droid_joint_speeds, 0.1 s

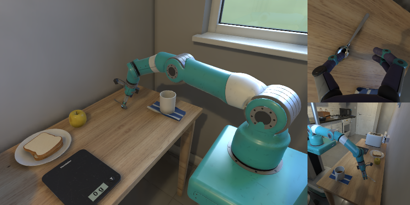R joints 10 79 35 -12 48 43, 692 -113 29, 41 -7 -91, 36 -90 23, 59, tips 0 -38 115, 10 36 116, -10 36 116. Torso joints 532. Camera 58 492 564, 51 -67 -54, -80 -60 0

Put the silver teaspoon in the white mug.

[-0.02, -0.23, 0.60, -0.01, -0.36, 0.18, 0.44, 0.000, 0.000, 0.000, 0.000, 0.000, 0.000, 0.000, 0.000, 0.000, 0.001]
